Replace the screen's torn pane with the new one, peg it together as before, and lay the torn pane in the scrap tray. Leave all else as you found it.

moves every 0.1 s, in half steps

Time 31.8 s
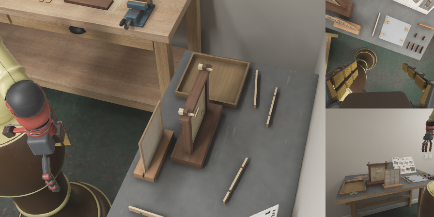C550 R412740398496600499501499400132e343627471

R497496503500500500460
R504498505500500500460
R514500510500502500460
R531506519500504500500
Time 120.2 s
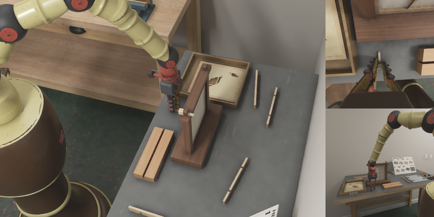C550 R482834522495600501462499408014e417681511

hold
hold
R499496498500500500497
hold
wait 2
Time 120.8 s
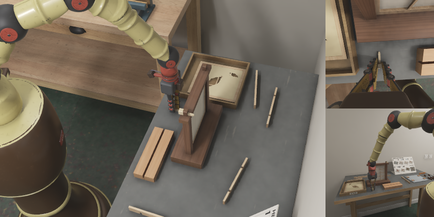C550 R482834522495600501462499408014e417681511

R496486499
R497470499
R504448499
R508428498
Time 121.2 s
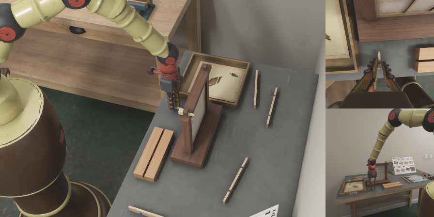C550 R482829523496600501462499408013e415677510

R511408496
R513396494
R516392497500498500500
R520394502
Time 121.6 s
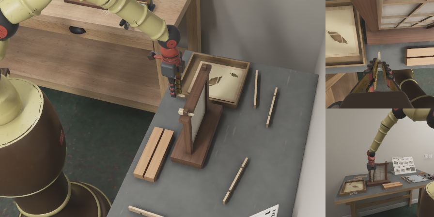C550 R486807522496600501462499407013e408665508

R519396500
R520394496
R520394491501498502500
R524394490
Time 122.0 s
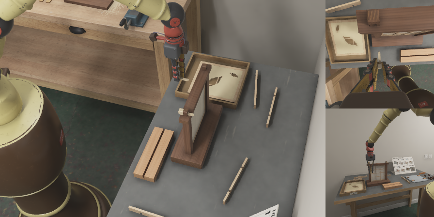C550 R490788522496600501463499407013e402657506

R528412489
R532432490
R531456490
R525476492500498500500
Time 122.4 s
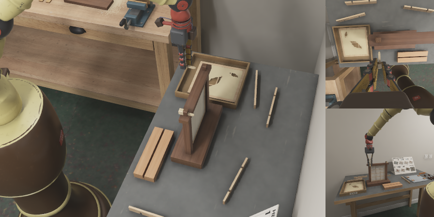C550 R497771520496600501463499407013e401655504

R517488493
R510492493
R505494494
hold
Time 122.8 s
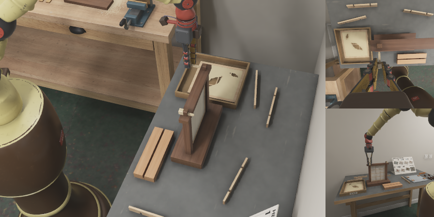C550 R501769519495600501464499407013e403656504

R499496498
R499498498
hold
hold
R499496496
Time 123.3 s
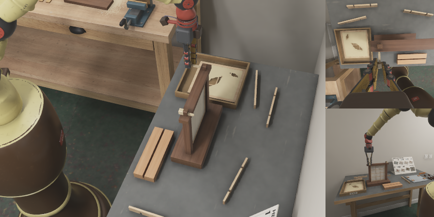C550 R501769520495600501464499407013e403656504

R502496493
R506496492500502500500
R510496493
R512496492
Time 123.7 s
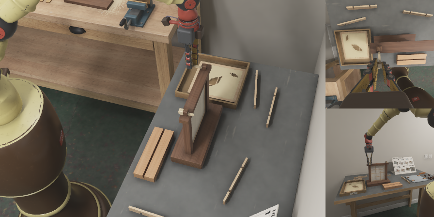C550 R503769518495600501463499407013e404657504

R510496493
R510496493
R510496493
R506496494
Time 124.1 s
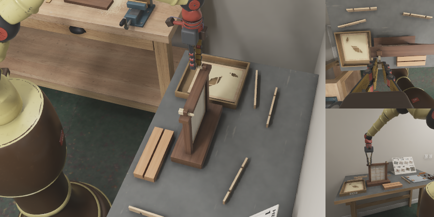C550 R506769517495600501463499407014e406659503

R503496495
R501496496
hold
hold
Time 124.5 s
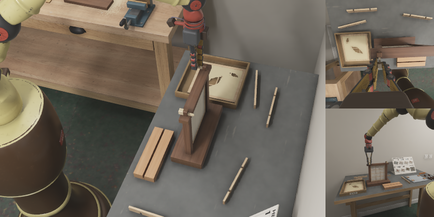C550 R506769517495600501463499407013e407660503

hold
R497496499500500500510
hold
hold
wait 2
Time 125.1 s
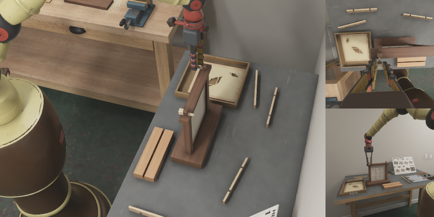C550 R507769517495600501463499407023e407660503

R497498497
R494496500
R484496503
R478494509
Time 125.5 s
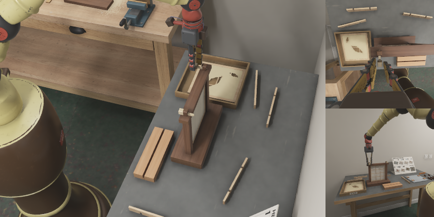C550 R505769518495600501463499407024e406659503

R476494512
R486494515
R500496519
R511496515500500500500
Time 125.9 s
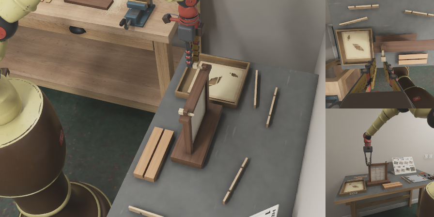C550 R503768522495600501463499407024e405658505

R516496503
R515496493
R513494489
R512494490
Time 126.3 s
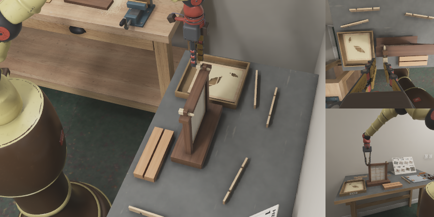C550 R507768521495600501464499407024e407660505

R512496492
R508498493
R503498495
hold
hold
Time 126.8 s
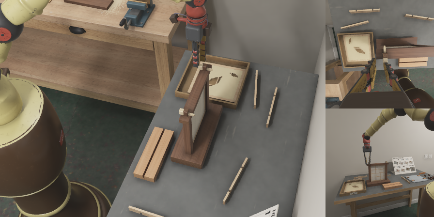C550 R509768521495600501463499407024e409662505

R487492500499500498536
R476486503
R463470503
R456452499
